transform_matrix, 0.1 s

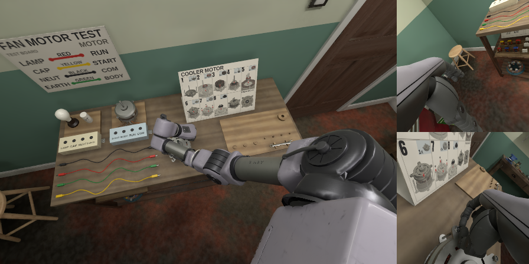R 448 -347 76, 1 0 -100, -62 -78 0, 0, tips 14 38 107, 21 50 108, 5 45 63, -12 43 56, -28 40 51. L 266 415 198, 0 0 -100, -99 -14 0, 96, tips 15 12 123, 26 -105 124, 5 -106 125, -16 -106 122, -40 -102 103. Base. Head -57 65. Camera 193 -51 953, 23 -35 -91, -84 -54 0
right matrix: 0.783 -0.622 0.007 0.448 -0.622 -0.783 -0.001 -0.347 0.006 -0.004 -1.000 0.076; gripper: 0.000; thumb: 0.014 0.038 0.107; index: 0.021 0.050 0.108; middle: 0.005 0.045 0.063; ring: -0.012 0.043 0.056; little: -0.028 0.040 0.051
left matrix: 0.139 -0.990 -0.002 0.266 -0.990 -0.139 0.001 0.415 -0.002 0.002 -1.000 0.198; gripper: 0.096; thumb: 0.015 0.012 0.123; index: 0.026 -0.105 0.124; middle: 0.005 -0.106 0.125; ring: -0.016 -0.106 0.122; little: -0.040 -0.102 0.103
base: 0.000 0.000 0.000
head: -0.995 1.134

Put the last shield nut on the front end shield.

right matrix: 0.767 -0.642 0.001 0.449 -0.642 -0.767 -0.002 -0.349 0.002 0.001 -1.000 0.078; thumb: 0.016 0.043 0.106; index: 0.021 0.046 0.106
left matrix: 0.139 -0.990 -0.003 0.265 -0.990 -0.139 0.001 0.414 -0.001 0.003 -1.000 0.198
